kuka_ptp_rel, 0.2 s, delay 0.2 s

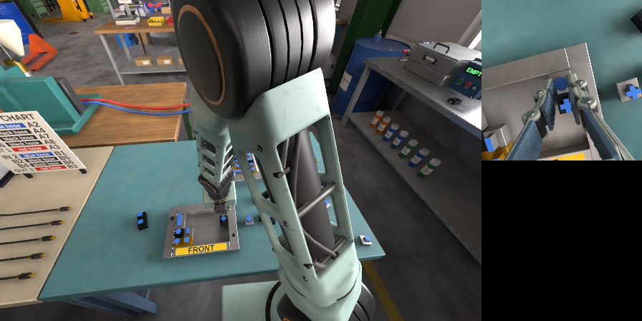R joints -41 23 -10 138 -22 8 51, 366 165 66, 23 0 -97, 4 -100 1, 17. Torso joints 415. Base. Camera 0 129 702, 69 -6 -72, -8 -100 0

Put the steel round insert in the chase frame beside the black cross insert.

PTP_REL {A1 0.00, A2 0.29, A3 0.03, A4 -0.21, A5 0.04, A6 -0.07, A7 0.02}
GRIP(8.2)
